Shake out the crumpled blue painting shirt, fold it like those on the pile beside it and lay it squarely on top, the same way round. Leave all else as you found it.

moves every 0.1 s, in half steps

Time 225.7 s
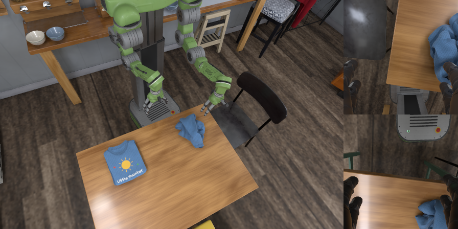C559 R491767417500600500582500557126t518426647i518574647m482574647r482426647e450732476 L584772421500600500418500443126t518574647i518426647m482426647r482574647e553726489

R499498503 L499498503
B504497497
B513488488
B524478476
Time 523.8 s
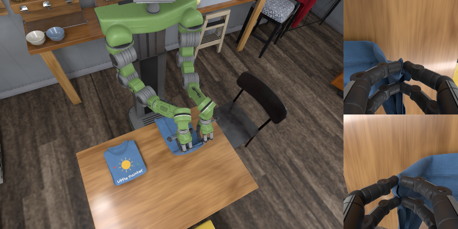C559 R533761345514595472459531586000t519491645i518506643m482508644r482493644e477736413 L562761359513595472541469414000t519510645i518494643m482494644r482504643e543736445

hold
hold
hold
L499498503
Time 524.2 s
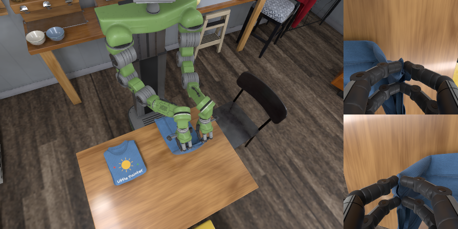C559 R533761345514595472459531586000t519491645i518506643m482508644r482493644e477736413 L562761359514595472541469414000t519510645i518494643m482494644r482504643e543736445

hold
hold
L499496503
hold
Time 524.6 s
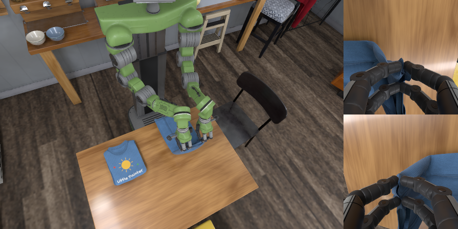C559 R533761346514595472459531586000t519491645i518506643m482508644r482493644e477736413 L562761360514595472541469414000t519510645i518494643m482494644r482504643e543736445

hold
hold
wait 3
B499500500
B492500500
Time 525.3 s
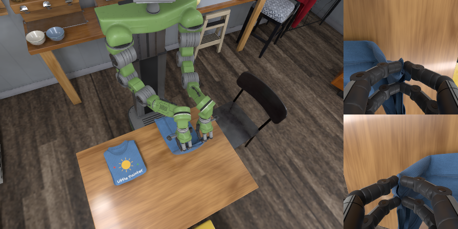C559 R533761346514595472459531586000t519491645i518506643m482508644r482493644e477736414 L562761360513595472541469414000t519510645i518494643m482494644r482504643e543736445

B478500500
R497494507 B462500500
B451499500
B445499500
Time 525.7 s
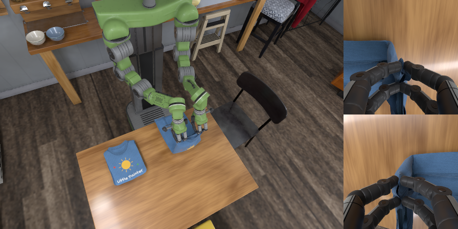C559 R526761361514595472459531586000t519491645i518506643m482508644r482493644e471736427 L555760375513595472541469414000t519510645i518494643m482494644r482504643e536736459

B444500500
L502504496500500500500 B449500499
B458499499
B472499500
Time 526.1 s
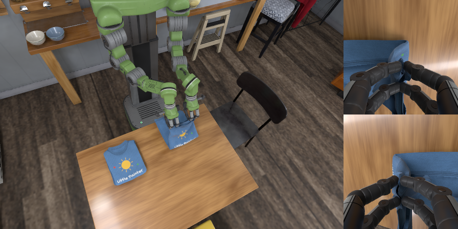C559 R516760380514595472459532586000t519491645i518506643m482508644r482493644e461736446 L545760394514595472541468414000t519510645i518494643m482494644r482504643e527736478

B487500500
hold
hold
hold
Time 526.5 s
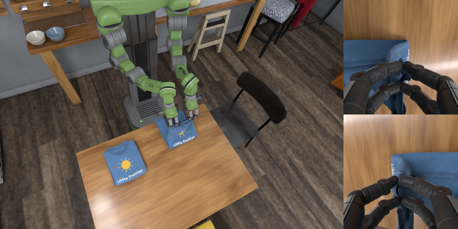C559 R516761380514595472459531586000t519491645i518506643m482508644r482493644e460736449 L545761394513595472541469414000t519510645i518494643m482494644r482504643e526736481

hold
hold
hold
hold
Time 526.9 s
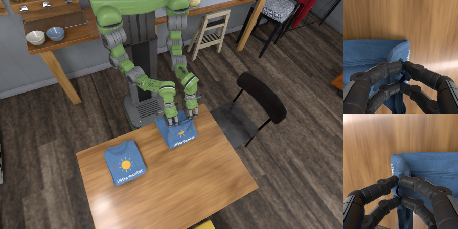C559 R516760382514595472459532586000t519491645i518506643m482508644r482493644e460736449 L545760395514595472541468414000t519510645i518494643m482494644r482504643e526736481

hold
hold
hold
hold
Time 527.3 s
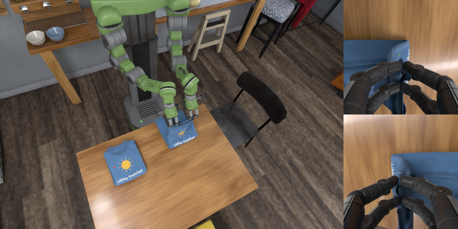C559 R516761381514595472459531586000t519491645i518506643m482508644r482493644e460736449 L545761395513595472541469414000t519510645i518494643m482494644r482504643e526736481

hold
hold
hold
hold
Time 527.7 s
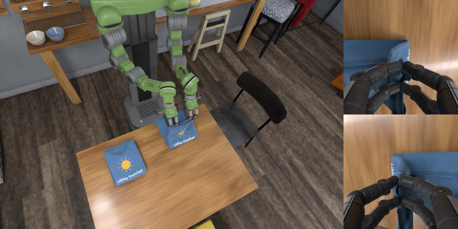C559 R516761381514595472459531586000t519491645i518506643m482508644r482493644e460736449 L545761395514595472541469414000t519510645i518494643m482494644r482504643e526736481

hold
hold
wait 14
R498488504497500499500 L498488504497500499500
R499476505496500498500 L497478507496500498500
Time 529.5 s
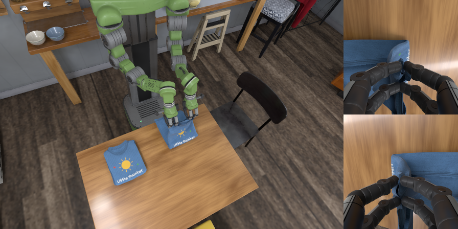C559 R516760381514595471459532586000t519491645i518506643m482508644r482493644e460736449 L545760395514595471541468415000t519510645i518494643m482494644r482504643e525736481

R498470508493500497500 L496470509493500497500
R494470510493500497500 L496470509493500497500
R495470512492500498500 L495472512492500495500
R495476512491500496500 L495476512491500496500
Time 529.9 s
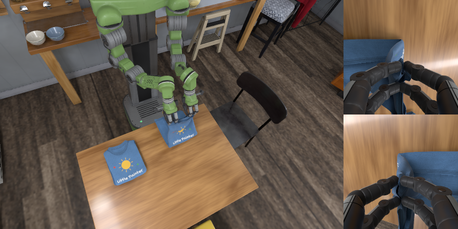C559 R515754383516593467460537584000t519490645i518506643m482508644r482493644e459735451 L544754397516593466540463416000t519510645i518494643m482494644r482504643e525736483

R494480513490500494500r500531480 L495480512491500496500
R493488516491500496500 L494488513490500494500
R493496516490500494500 L491496517490500494500
R492504518487500494500 L491504520487500494500
